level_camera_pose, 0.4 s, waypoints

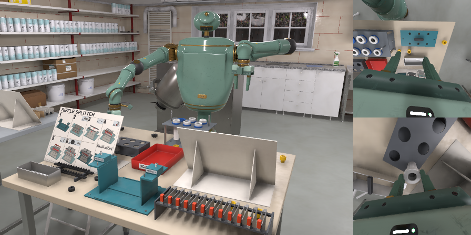R -338 532 1612, 0 100 0, 33 0 -94, 41. L 360 287 1631, 0 100 0, 79 0 -62, 58. Base. Camera 663, 0 27 96, 100 -1 0
R416633653500600500533500406041 L590572658500600500579500438058 B500500500

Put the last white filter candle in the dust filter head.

R416633653500600500533500406036
